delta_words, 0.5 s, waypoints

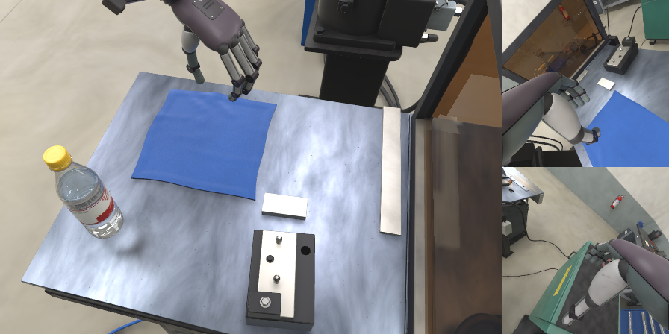R -176 173 -550, 0 100 0, 97 0 -23, 114, tips 15 -24 137, 21 109 141, 4 109 141, -13 110 136, -28 111 118. L -69 465 479, 3 100 -2, -84 4 54, 56, tips 15 -7 140, 21 -78 141, 4 -77 140, -12 -78 136, -27 -81 121. Camera 639, -2 83 56, 100 2 0

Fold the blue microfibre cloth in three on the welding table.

R right 0 L left 93 down 107 away 117 cw 5 tipright 1 open 1t499501500i500500500m500499500r500500500l500500500
